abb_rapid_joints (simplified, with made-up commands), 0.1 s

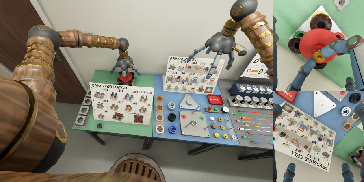R joints 36 74 -64 90 72 -115 -43, 751 -214 1235, 0 0 -100, 0 100 0, 195, tips 0 -110 179, 109 0 179, 0 109 179, -109 0 179. L joints 45 88 -116 84 91 -64 52, 744 324 971, 0 0 -100, -98 -21 0, 23, tips 0 21 162, 126 0 173, 0 -21 162, -127 0 172. Torso joints 488. Base. Camera 109 23 1721, 54 18 -82, 31 -95 0
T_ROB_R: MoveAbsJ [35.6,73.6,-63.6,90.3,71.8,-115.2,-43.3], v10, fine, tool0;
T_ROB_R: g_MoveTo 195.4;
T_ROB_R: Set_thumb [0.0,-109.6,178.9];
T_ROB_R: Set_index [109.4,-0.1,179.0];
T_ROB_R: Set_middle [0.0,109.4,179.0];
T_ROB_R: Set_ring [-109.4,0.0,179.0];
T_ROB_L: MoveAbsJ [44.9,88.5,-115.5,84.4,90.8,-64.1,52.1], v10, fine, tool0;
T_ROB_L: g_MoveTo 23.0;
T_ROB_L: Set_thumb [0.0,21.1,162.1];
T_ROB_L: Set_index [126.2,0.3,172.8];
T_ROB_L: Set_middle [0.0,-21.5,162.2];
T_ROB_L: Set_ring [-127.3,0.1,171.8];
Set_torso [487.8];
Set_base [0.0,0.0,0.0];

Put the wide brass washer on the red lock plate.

T_ROB_R: MoveAbsJ [35.6,73.6,-63.6,90.4,71.8,-115.2,-43.3], v10, fine, tool0;
T_ROB_R: Set_index [109.3,-0.1,179.0];
T_ROB_R: Set_middle [0.0,109.3,179.0];
T_ROB_R: Set_ring [-109.3,-0.1,179.0];
T_ROB_L: MoveAbsJ [44.9,87.9,-115.7,84.2,90.2,-63.8,52.2], v40, fine, tool0;
T_ROB_L: g_MoveTo 7.9;
T_ROB_L: Set_thumb [0.0,18.6,160.2];
T_ROB_L: Set_index [132.1,0.2,168.3];
T_ROB_L: Set_middle [0.2,-16.9,159.4];
T_ROB_L: Set_ring [-126.9,0.1,172.0];
Set_base [-0.1,0.0,0.0];
